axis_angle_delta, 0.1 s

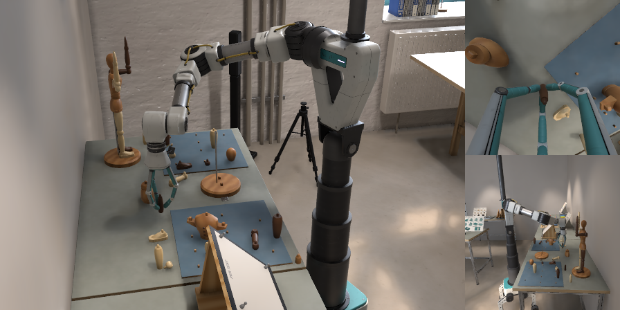R 571 -231 47, 4 6 -100, 1 100 6, 14, tips 0 -11 199, 13 7 199, -12 7 199. Base. Camera 1165 1206 1050, -46 -75 -47, -85 52 0

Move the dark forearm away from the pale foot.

position: -1.0 -0.7 -1.2; rotation: 0.71 0.70 0.00 0.6; gripper: 0.0; thumb: 0.0 1.3 -0.4; index: -1.7 -1.0 -0.7; middle: 1.8 -0.9 -0.6
base: 0.0 0.0 0.0
